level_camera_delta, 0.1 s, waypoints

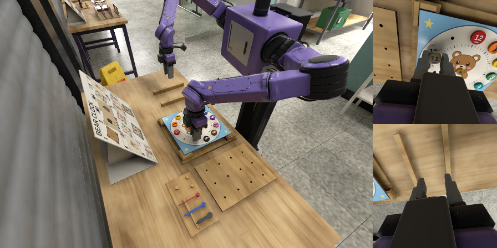R -102 512 858, 0 100 0, -47 0 88, 40. L 28 568 476, 1 100 -1, -48 1 88, 26. Base. Camera 646, -1 73 69, 100 2 0

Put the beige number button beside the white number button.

R500500500499500499500 L467505508501498502490 B500500500
